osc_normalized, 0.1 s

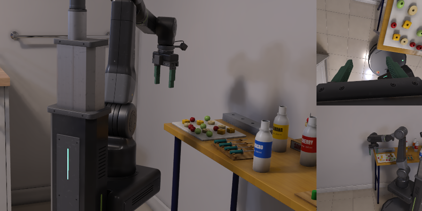R 474 18 977, 0 1 -100, -44 -90 0, 79. Base. Camera -1405 -838 1352, 88 41 -22, 43 -90 4

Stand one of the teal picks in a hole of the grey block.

[0.011, -0.135, -0.008, -0.002, -0.006, -0.045, -0.44, 0.000, 0.000, 0.000]
